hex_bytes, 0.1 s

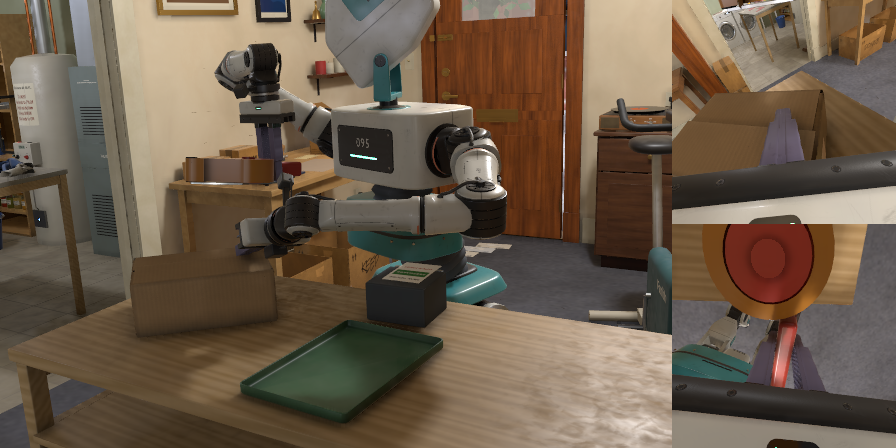R -160 288 1663, 2 100 -1, -77 2 63, 22. L -210 397 1433, -53 41 74, 84 15 52, 0. Base. Camera 517, -1 24 97, 100 6 0

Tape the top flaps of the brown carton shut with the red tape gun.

95181F79A89189B953FFF800800800800800800FFF800800800
